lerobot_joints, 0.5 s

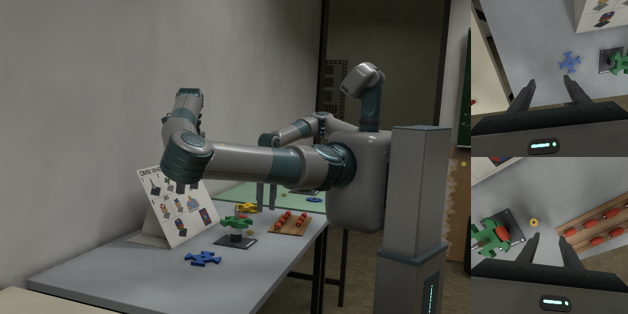R joints 103 24 -103 118 -83 78 -78, 493 -54 106, 0 0 -100, -18 -98 0, 52. L joints 116 80 -87 125 -70 110 -112, 400 444 263, 0 0 -100, 34 -94 0, 75. Torso joints 655. Base. Camera -627 1360 540, 67 -73 -13, -73 -68 4
{"right_j1.pos": 102.7, "right_j2.pos": 24.3, "right_j3.pos": -102.8, "right_j4.pos": 117.9, "right_j5.pos": -83.4, "right_j6.pos": 77.9, "right_j7.pos": -77.9, "right_grip.pos": 41, "left_j1.pos": 115.6, "left_j2.pos": 80.1, "left_j3.pos": -87.2, "left_j4.pos": 124.6, "left_j5.pos": -69.7, "left_j6.pos": 109.8, "left_j7.pos": -111.6, "left_grip.pos": 58, "t1.pos": 654.9, "forward.pos": 0.0, "left.pos": 0.0, "turn_left.pos": 0.0}

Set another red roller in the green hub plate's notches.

{"right_j1.pos": 100.8, "right_j2.pos": 31.3, "right_j3.pos": -104.6, "right_j4.pos": 122.1, "right_j5.pos": -87.0, "right_j6.pos": 77.3, "right_j7.pos": -103.3, "right_grip.pos": 41, "left_j1.pos": 115.6, "left_j2.pos": 80.1, "left_j3.pos": -87.2, "left_j4.pos": 124.5, "left_j5.pos": -69.7, "left_j6.pos": 110.0, "left_j7.pos": -111.7, "left_grip.pos": 58, "t1.pos": 654.6, "forward.pos": -0.2, "left.pos": 0.1, "turn_left.pos": 0.0}
